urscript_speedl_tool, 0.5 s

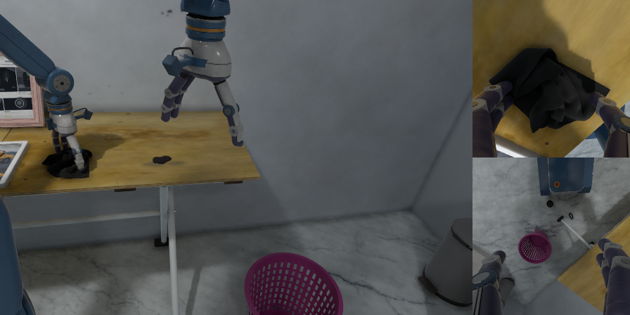R -38 248 500, 0 100 0, -85 0 52, 126, tips 0 -75 146, 12 74 147, -12 74 147. L -446 537 793, -1 100 -1, 72 0 -69, 110, tips 0 64 146, 12 -63 147, -12 -63 147. Camera 1316, 5 53 85, 100 -10 0

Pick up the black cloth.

speedl(in_tool([0.000, 0.000, 0.000, 0.00, 0.00, 0.00]), a=5) # right
rq_move(0) # right
set_thumb([0.000, 0.000, 0.000]) # right
set_index([0.000, 0.000, 0.000]) # right
set_middle([0.000, 0.000, 0.000]) # right
speedl(in_tool([0.000, 0.002, 0.016, 0.00, 0.00, 0.00]), a=5) # left
rq_move(33) # left
set_thumb([0.000, 0.000, 0.000]) # left
set_index([0.000, 0.000, 0.000]) # left
set_middle([0.000, 0.000, 0.000]) # left
